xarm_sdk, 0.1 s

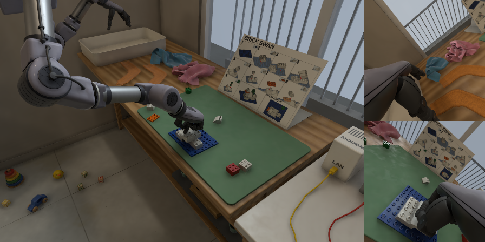R 336 -475 55, 0 0 -100, 100 -1 0, 0, tips 30 47 86, 19 31 117, 5 44 74, -11 40 66, -27 38 60. L 415 279 262, 0 0 -100, -100 0 0, 96, tips 15 12 123, 26 -105 124, 5 -106 125, -16 -106 122, -40 -102 103. Base. Camera -88 -1041 631, 46 66 -60, 82 -57 -1
right.set_servo_cartesian([335.8, -475.5, 54.5, 179.9, -0.1, 89.2])
right.set_gripper_position(0)
right.move_thumb(30.1, 46.6, 85.7)
right.move_index(19.1, 31.1, 116.8)
right.move_middle(5.0, 43.6, 74.4)
right.move_ring(-11.3, 40.3, 66.3)
right.move_little(-27.0, 37.5, 59.8)
left.set_servo_cartesian([415.4, 279.3, 262.2, -179.9, 0.0, -89.8])
left.set_gripper_position(850)
left.move_thumb(15.0, 12.0, 123.1)
left.move_index(25.9, -105.5, 124.4)
left.move_middle(5.0, -106.3, 125.3)
left.move_ring(-16.1, -106.3, 121.7)
left.move_little(-39.7, -102.1, 103.2)
base.move(0.0, 0.0, 0.0)

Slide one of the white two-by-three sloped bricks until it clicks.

right.set_servo_cartesian([332.3, -476.8, 45.1, 180.1, 0.1, 89.2])
right.move_thumb(23.2, 44.7, 81.9)
right.move_index(21.1, 58.6, 127.9)
right.move_middle(5.0, 43.3, 74.9)
right.move_ring(-11.1, 40.0, 66.6)
right.move_little(-26.5, 37.6, 60.5)
left.set_servo_cartesian([414.4, 279.4, 262.1, -180.0, 0.0, -89.8])
left.move_index(25.9, -105.4, 124.4)
left.move_middle(5.0, -106.2, 125.3)
left.move_little(-39.7, -102.0, 103.2)
base.move(-0.1, -0.2, 0.0)
